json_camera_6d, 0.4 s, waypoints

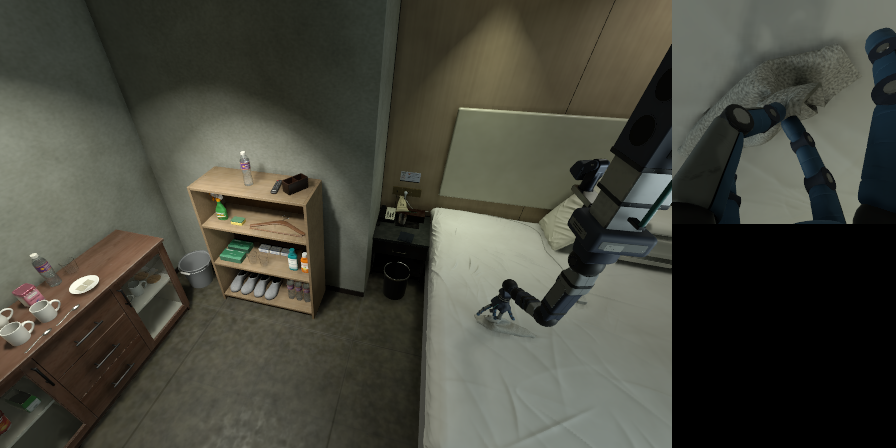R 906 525 1728, 0 81 59, 18 -58 79, 0, tips 0 -9 147, 90 0 145, 0 7 147, -96 0 143. Base. Camera 1529, 0 -80 -60
{"arm": {"position": [0.906, 0.525, 1.728], "rotation": [-0.984, -0.106, 0.146, 0.181, -0.580, 0.794], "gripper": 0.000, "thumb": [0.000, -0.009, 0.147], "index": [0.090, 0.000, 0.145], "middle": [0.000, 0.007, 0.147], "ring": [-0.096, 0.000, 0.143]}, "base": [0.000, 0.000, 0.000]}

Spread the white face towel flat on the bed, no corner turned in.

{"arm": {"position": [0.889, 0.568, 1.724], "rotation": [-1.000, 0.020, -0.021, -0.029, -0.594, 0.804], "gripper": 0.000, "thumb": [0.000, 0.020, 0.126], "index": [0.090, 0.000, 0.145], "middle": [0.000, -0.032, 0.113], "ring": [-0.100, 0.000, 0.140]}, "base": [0.000, 0.000, 0.000]}
